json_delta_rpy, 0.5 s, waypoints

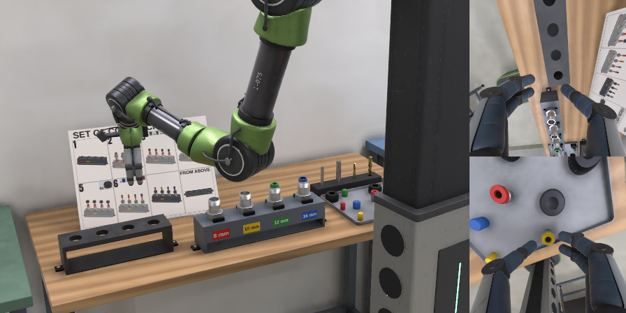R 373 -392 880, 0 0 -100, -46 -89 0, 33, tips 0 -26 145, 12 25 146, -12 25 147. L 559 367 1057, -1 0 -100, 92 -39 -1, 41, tips 0 29 145, 12 -28 147, -12 -29 147. Base. Camera -957 954 1690, 81 -47 -35, -51 -86 -3

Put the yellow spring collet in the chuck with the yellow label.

{"right": {"position": {"x": 0.5, "y": 0.5, "z": -18.4}, "rotation": {"roll": -0.6, "pitch": -0.1, "yaw": 0.0}, "grip": 0.25, "thumb": {"thumb_x": 0.0, "thumb_y": 1.3, "thumb_z": 1.0}, "index": {"index_x": 0.0, "index_y": -1.3, "index_z": 1.0}, "middle": {"middle_x": 0.0, "middle_y": -1.3, "middle_z": 0.0}}, "left": {"position": {"x": 0.1, "y": 0.2, "z": 0.0}, "grip": 0.33, "thumb": {"thumb_x": 0.0, "thumb_y": 0.1, "thumb_z": 0.0}, "index": {"index_x": 0.0, "index_y": -0.3, "index_z": 0.1}, "middle": {"middle_x": 0.0, "middle_y": -1.0, "middle_z": -0.1}}, "base": {"forward": -0.1, "left": -0.1, "turn_left": 0.0}}
